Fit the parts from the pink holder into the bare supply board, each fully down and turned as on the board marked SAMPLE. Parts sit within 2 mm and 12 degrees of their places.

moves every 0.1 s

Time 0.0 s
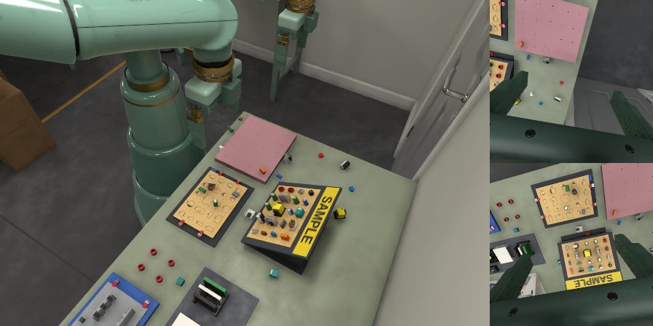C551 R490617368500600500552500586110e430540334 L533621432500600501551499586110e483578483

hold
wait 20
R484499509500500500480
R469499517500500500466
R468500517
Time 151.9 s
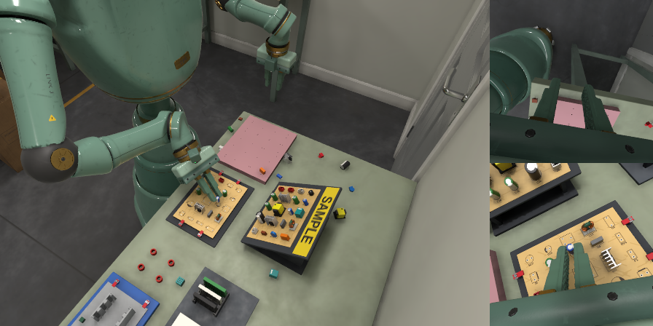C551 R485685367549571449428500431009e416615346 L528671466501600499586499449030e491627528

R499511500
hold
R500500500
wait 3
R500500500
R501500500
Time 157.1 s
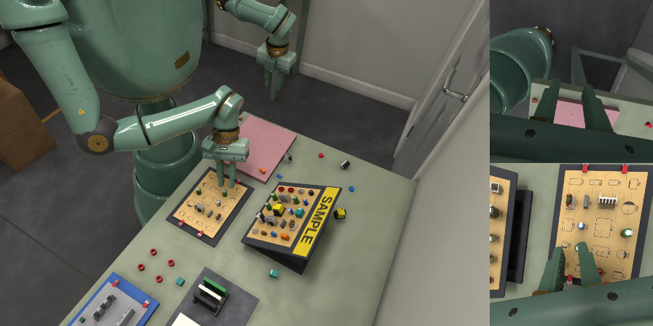C551 R492680375499590456403510522019e424629373 L528671466501600499586499449030e491627528

R504499505506517499500e510502514
R505499506506517499500
R506499506507517500500
R505499506507516500500
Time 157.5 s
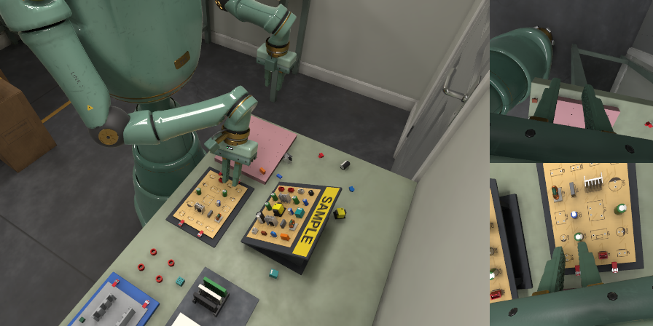C551 R494680378489594467412507547019e429630380 L528671466501600499586499449030e491627528

R505499505506516500500
R505499506506516500504
R506499506506517500500
R506499505505516500500
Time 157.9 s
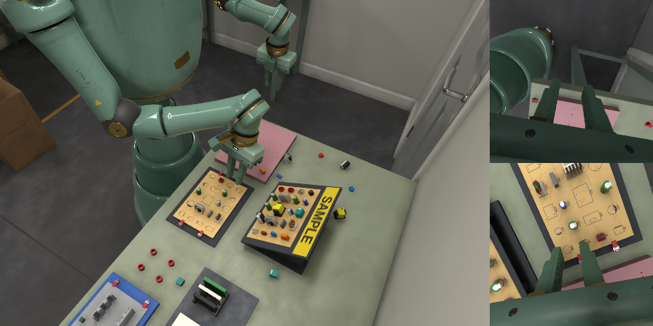C551 R497680380482596479427501568023e434630386 L528671466501600499586499449030e491627528

R503499503503509500497
hold
hold
R500499500500500500500
hold
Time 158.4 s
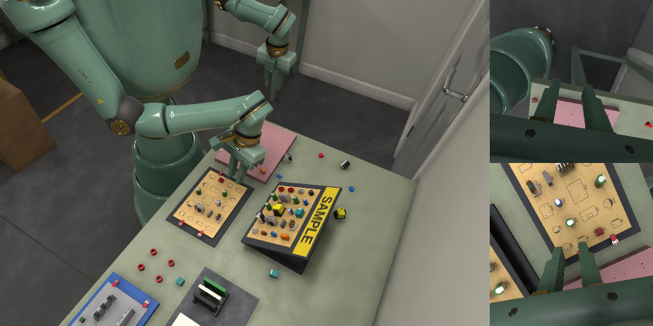C551 R497679381481597482431500572020e436629388 L528671466501600499586499449030e491627528

hold
hold
R503501502500508498500
R506501505500515497500
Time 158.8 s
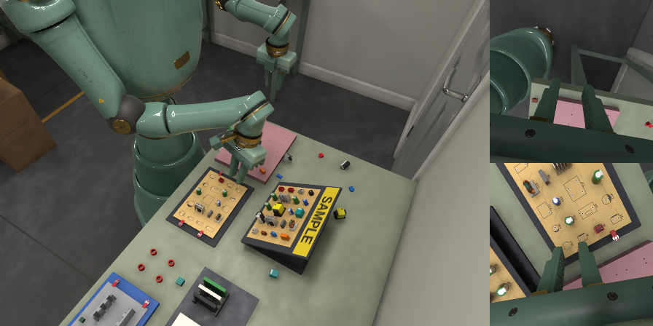C551 R498680382481597484437501577020e436629389 L528671466501600499586499449030e491627528

R507500506500517497500
R506500506500518497500
R506500506500518496500
R507501506499518496500
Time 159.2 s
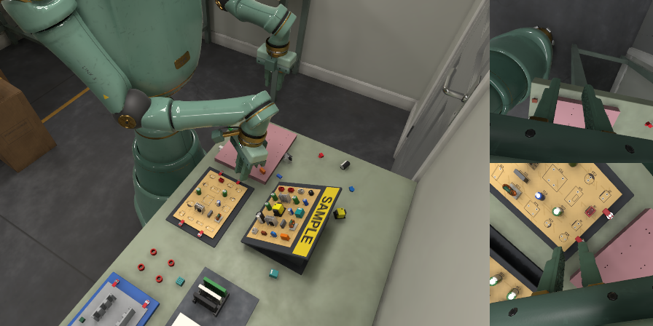C551 R502680384482598488460504592020e439629393 L528671466501600499586499449030e491627528

R507501505499518497500e506498503
R507500505500518497500e505498499
R507500506500517497500e504498497
R507501506500517497500e504498499
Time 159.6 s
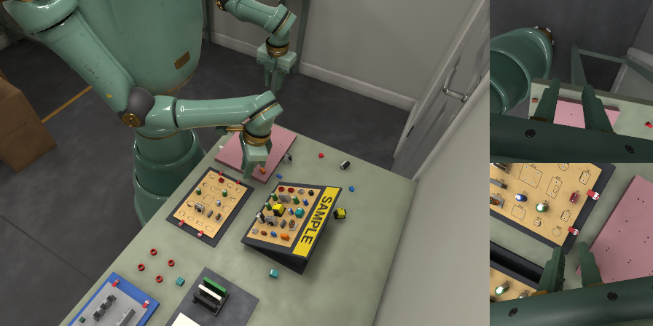C551 R505680387484598492486506599020e441628393 L528671466501600499586499449030e491627528

R507501506500518496500e503499499
R508500506500518496500e503499497
R507501505500517497500e503499499
R507501505500517497500e503499503
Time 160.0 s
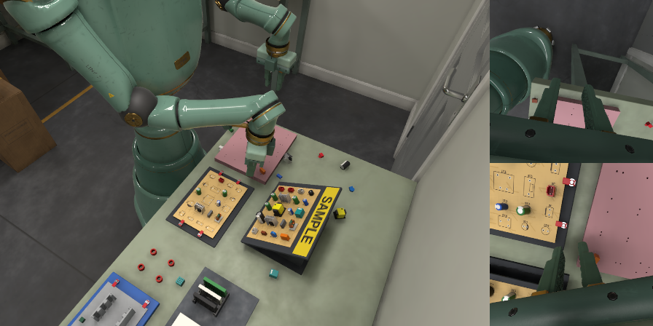C551 R509681389487599496514506599020e443627393 L528671466501600499586499449030e491627528

R507501505500518496500e502499501
R507500506500518496500e502499497
R507500505500518497500e502499499
R507500504500517497500e502499503
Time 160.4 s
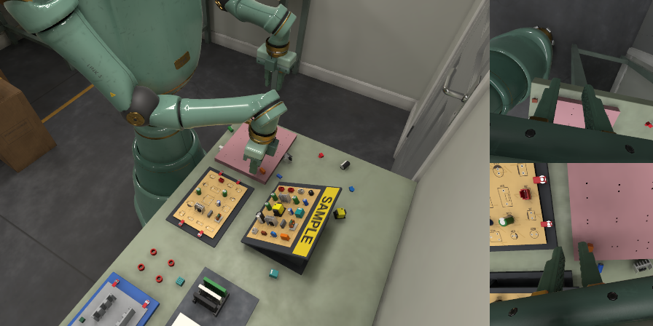C551 R512681391491600499540505591020e444627393 L528671466501600499586499449030e491627528

R508500505500517496500e502499501
R508501505500518496500e502499497
R508501504500518497500e503499499
R508501504500517497500e503499502
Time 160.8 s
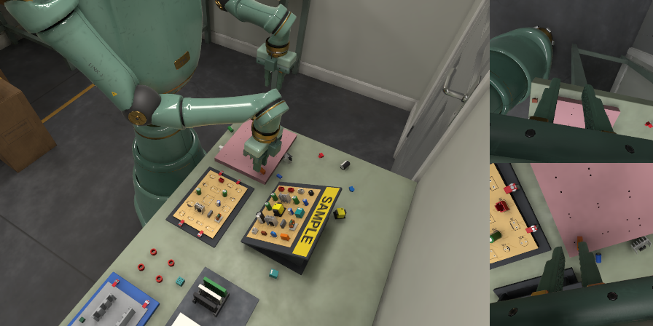C551 R516682393496600500564502577020e445626393 L528671466501600499586499449030e491627528

R508500505500517496500e501499500
R507501505500516497500e500499497
R503507503500510498500e501500496
R500512501500504499500e499500496
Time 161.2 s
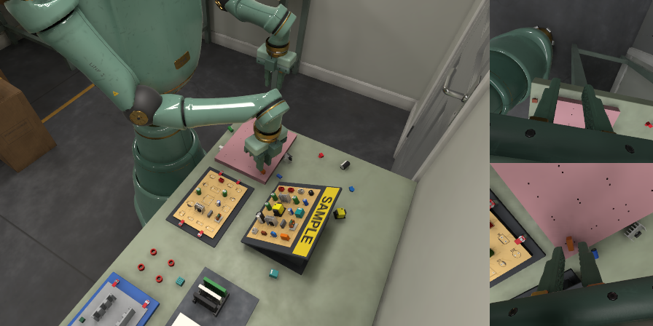C551 R518684394500600500577500563020e445626392 L528671466501600499586499449030e491627528

R499509500
hold
hold
hold
R500502500500499500503
